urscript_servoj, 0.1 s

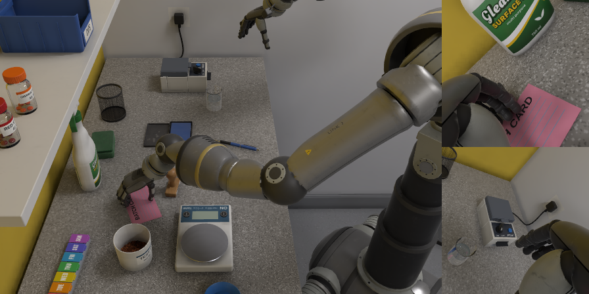R joints 94 15 -99 87 -122 73 -100, 595 44 273, 0 0 -100, 100 0 0, 81, tips 13 -10 103, 18 89 104, 3 89 105, -11 90 102, -24 88 86. L joints 27 47 -28 63 22 -55 57, 554 528 14, 0 0 -100, -69 -73 0, 45, tips 11 -10 104, 18 -68 105, 3 -67 105, -10 -68 102, -24 -69 91. Torso joints 395. Camera -151 940 863, 53 -54 -65, -71 -70 0
servoj([1.6435, 0.2537, -1.7236, 1.5270, -2.1325, 1.2823, -1.7418]) # right
rq_move(0) # right
set_thumb([0.013, -0.010, 0.103]) # right
set_index([0.018, 0.089, 0.104]) # right
set_middle([0.003, 0.089, 0.105]) # right
set_ring([-0.011, 0.090, 0.102]) # right
set_little([-0.024, 0.088, 0.086]) # right
servoj([0.4709, 0.8123, -0.4835, 1.0923, 0.3861, -0.9515, 0.9866]) # left
rq_move(112) # left
set_thumb([0.011, -0.010, 0.104]) # left
set_index([0.018, -0.068, 0.105]) # left
set_middle([0.003, -0.067, 0.105]) # left
set_ring([-0.010, -0.068, 0.102]) # left
set_little([-0.024, -0.069, 0.091]) # left
set_torso([0.395])

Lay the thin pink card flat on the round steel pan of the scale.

servoj([1.6430, 0.2522, -1.7233, 1.5233, -2.1311, 1.2814, -1.7440]) # right
servoj([0.5712, 0.7336, -0.5236, 0.9740, 0.3804, -0.8929, 0.8865]) # left
rq_move(119) # left
set_thumb([0.014, -0.012, 0.104]) # left
set_middle([0.003, -0.068, 0.105]) # left
set_little([-0.024, -0.069, 0.092]) # left
